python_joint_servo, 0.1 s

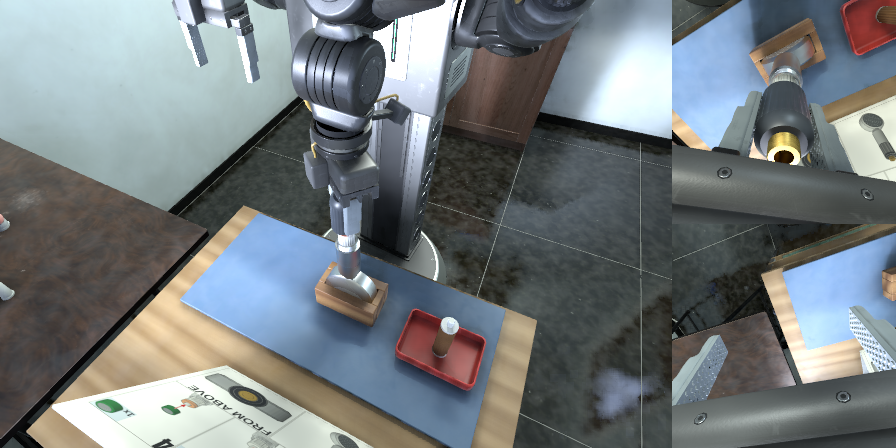R joints 128 20 -84 124 -84 40 -162, 370 -113 356, 0 0 -100, 0 100 0, 110. L joints 126 24 -117 117 -66 25 145, 465 180 242, 0 0 -100, 57 82 0, 40. Torso joints 691. Camera 761 380 623, -54 -40 -74, -55 83 -4
right.servo_j([2.234, 0.349, -1.470, 2.167, -1.458, 0.696, -2.821])
right.gripper.move(0.110)
left.servo_j([2.201, 0.426, -2.036, 2.038, -1.152, 0.431, 2.528])
left.gripper.move(0.040)
torso.move(0.691)

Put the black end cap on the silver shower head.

right.servo_j([2.234, 0.348, -1.470, 2.166, -1.458, 0.696, -2.822])
left.servo_j([2.190, 0.428, -2.041, 2.038, -1.150, 0.418, 2.524])
left.gripper.move(0.030)
